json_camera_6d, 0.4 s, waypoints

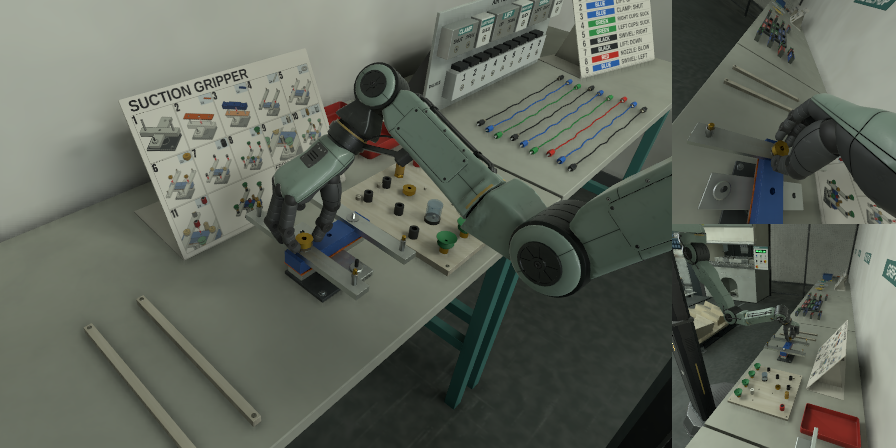R -51 20 872, -9 79 60, -88 21 -42, 26, tips 20 34 149, 31 79 150, 8 78 150, -13 49 80. Base. Camera 669, 6 -78 -62
{"arm": {"position": [-0.051, 0.020, 0.872], "rotation": [0.461, 0.568, -0.681, -0.883, 0.213, -0.419], "gripper": 0.026, "thumb": [0.020, 0.034, 0.149], "index": [0.031, 0.079, 0.150], "middle": [0.008, 0.078, 0.150], "ring": [-0.013, 0.049, 0.080]}, "base": [0.000, 0.000, 0.000]}

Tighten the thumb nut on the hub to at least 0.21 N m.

{"arm": {"position": [-0.051, 0.019, 0.871], "rotation": [0.504, 0.545, -0.670, -0.859, 0.241, -0.451], "gripper": 0.008, "thumb": [0.020, 0.039, 0.147], "index": [0.030, 0.074, 0.149], "middle": [0.008, 0.075, 0.149], "ring": [-0.013, 0.049, 0.079]}, "base": [0.000, 0.000, 0.000]}
